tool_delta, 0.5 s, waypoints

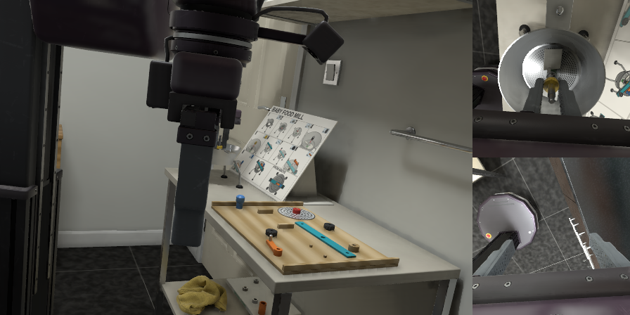R -22 110 357, 0 100 0, 3 0 -100, 110. L -26 230 1439, 0 100 0, 91 0 42, 22. Base. Camera 360, 2 18 98, 99 -13 0

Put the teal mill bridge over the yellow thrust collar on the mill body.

R500500500500500500500 L499500490500500500515 B500500500
